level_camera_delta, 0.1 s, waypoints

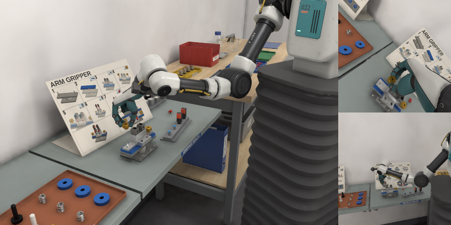R -151 441 905, 2 100 4, -96 1 30, 17, tips 15 31 124, 24 64 125, 6 62 124, -10 43 57, -22 42 52. Base. Camera 591, 0 41 91, 100 1 0

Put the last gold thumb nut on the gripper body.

R498550497497496502485t502512497i499491498m500498499r500500499l500500499 B500500500
